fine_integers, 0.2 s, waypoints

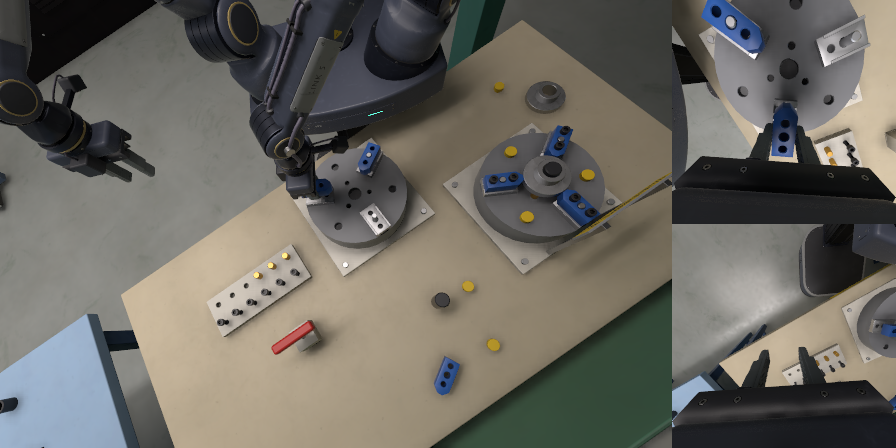R 301 -418 293, 0 1 -100, 0 100 1, 41. L 334 -108 139, 0 0 -100, 100 -8 0, 30. Base. Camera 638 22 763, -31 -14 -94, 13 97 -19
30076,-41787,29251,-11,-31385,-163,4085,33397,-10767,13896,23065,21330,-41,2982,0,0,0

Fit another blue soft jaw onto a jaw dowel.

30120,-41787,29296,18,-31402,-184,4085,33410,-10748,13429,22992,21391,-49,1977,14,24,-8
